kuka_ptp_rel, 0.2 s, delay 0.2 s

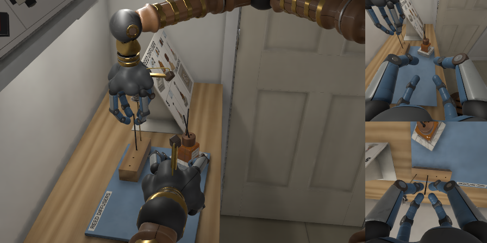R joints 46 90 -97 97 84 -86 -8, 722 -270 182, 2 -10 -100, 51 85 -7, 24, tips 0 -22 179, 22 0 179, 0 22 179, -22 0 179. L joints 59 74 -118 132 -130 16 -35, 503 -59 186, 21 -89 -41, -62 -44 65, 60, tips 0 40 179, 40 0 179, 0 -40 179, -40 0 179. Torso joints 400. Camera 269 619 787, 27 -80 -53, -94 -33 2

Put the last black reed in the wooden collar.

R: GRIP(24.2)
L: GRIP(60.2)
